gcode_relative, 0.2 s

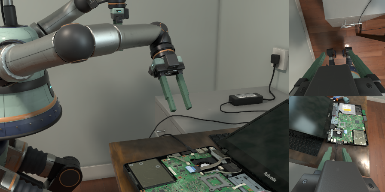R 494 -427 111, 10 -66 -74, -99 -15 0, 34. L 403 19 206, 0 0 -100, 0 -100 0, 80. Camera 236 -1161 394, 21 93 -31, 97 -22 -2

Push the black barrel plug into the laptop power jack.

M2
